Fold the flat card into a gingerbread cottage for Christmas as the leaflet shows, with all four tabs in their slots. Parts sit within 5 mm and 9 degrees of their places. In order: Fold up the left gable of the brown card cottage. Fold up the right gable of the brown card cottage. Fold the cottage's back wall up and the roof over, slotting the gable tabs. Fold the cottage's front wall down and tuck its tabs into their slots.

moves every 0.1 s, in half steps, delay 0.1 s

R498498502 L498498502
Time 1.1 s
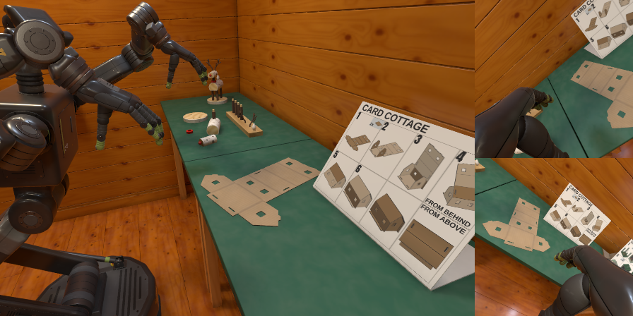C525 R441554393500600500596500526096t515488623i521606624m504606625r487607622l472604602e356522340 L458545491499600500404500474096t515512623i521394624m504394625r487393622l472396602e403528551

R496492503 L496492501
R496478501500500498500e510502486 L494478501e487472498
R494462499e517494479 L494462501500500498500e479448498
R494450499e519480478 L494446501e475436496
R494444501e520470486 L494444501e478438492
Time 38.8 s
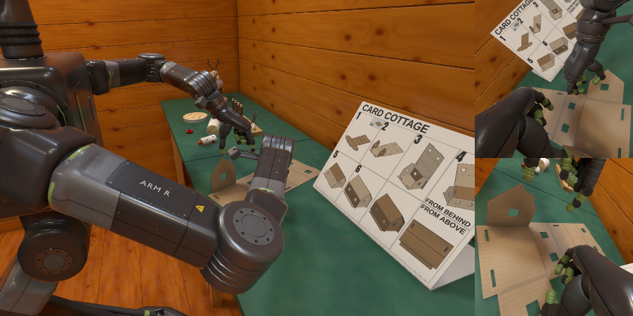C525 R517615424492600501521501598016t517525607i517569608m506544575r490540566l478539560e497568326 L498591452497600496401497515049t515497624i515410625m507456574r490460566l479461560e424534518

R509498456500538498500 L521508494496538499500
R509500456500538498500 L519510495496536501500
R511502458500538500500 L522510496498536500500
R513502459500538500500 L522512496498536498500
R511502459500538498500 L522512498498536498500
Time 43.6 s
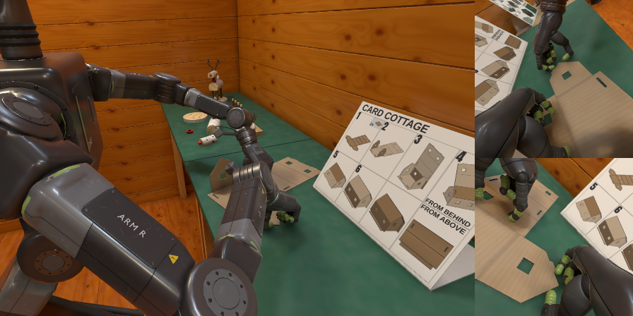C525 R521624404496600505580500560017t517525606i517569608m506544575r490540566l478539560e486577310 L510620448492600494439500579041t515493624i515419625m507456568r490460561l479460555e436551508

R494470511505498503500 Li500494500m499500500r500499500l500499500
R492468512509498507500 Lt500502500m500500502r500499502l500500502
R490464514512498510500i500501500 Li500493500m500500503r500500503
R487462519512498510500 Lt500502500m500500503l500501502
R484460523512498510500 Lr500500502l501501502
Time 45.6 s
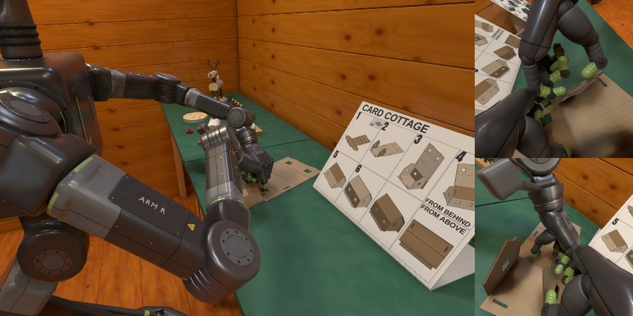C525 R498610435485597520579500561017t517525607i517569609m506544575r490540566l478539560e489581333 L510620448492599494438499579046t515494624i516411625m506456572r490459565l479461558e436551508

R485538519
R488534514
R493526509
R497514507
hold
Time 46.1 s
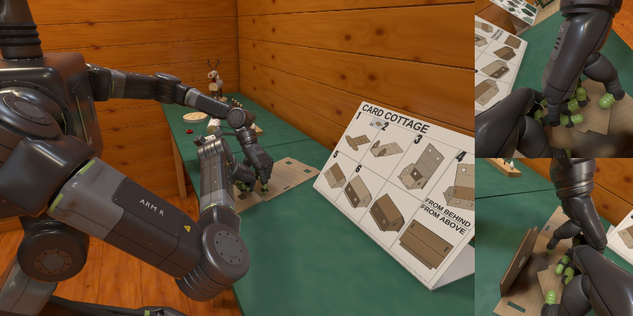C525 R494620440484597520579501561017t517525607i517569608m506544575r490540566l478539560e485586337 L510620447492600495439499579046t515494624i515411625m506456572r490459565l479461558e436551508

R498500500
hold
R500500498i500500499
hold
Rt500501500
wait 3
R502500500
hold
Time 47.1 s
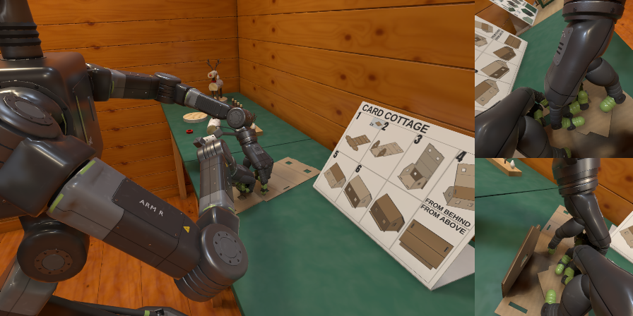C525 R494621441484597520579500561016t517525607i517569607m506544575r490540566l478539560e485586338 L510620447492600495439499579046t515494624i515411625m506456572r490459565l479461558e436551508

Rt499500499
hold
Rt500501500
Rt501504501i501496501
hold
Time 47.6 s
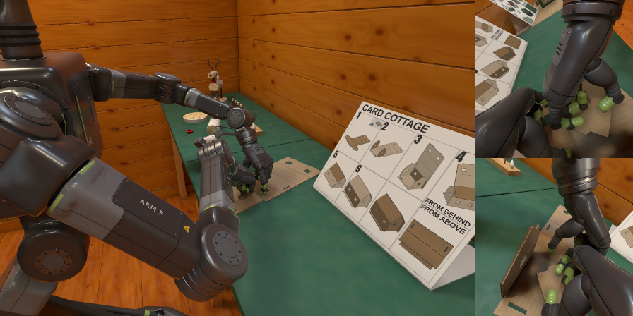C525 R494621441484597520579500561016t517526606i517569607m506544575r490540566l478539560e485586338 L510620447492600495439499579046t515494624i515411625m506456572r490459565l479461558e436551508

Rt500504500i500495500
Ri500495500
Ri500495500
Rt500502500i500495500
Rt501502500i501495500
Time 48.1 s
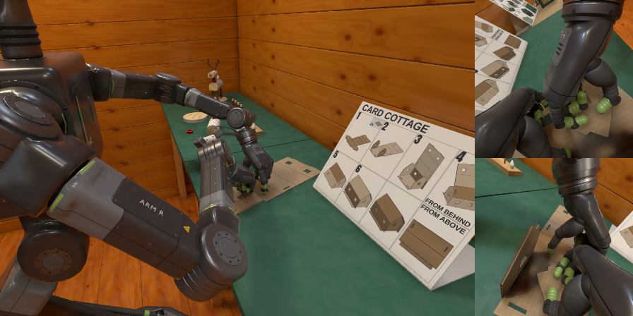C525 R494621441484597520579500561007t517531606i518561608m506544575r490540566l478539560e485586338 L510620447492600495439499579046t515495624i515411625m506456572r490459565l479461558e436551508

Rt501503500i501495500
R499484504t500503500i500495500
R498464513t500503500i501495500
R505448505497502496500t500503500i501495500e521476517
R516442487493502493500t500503500
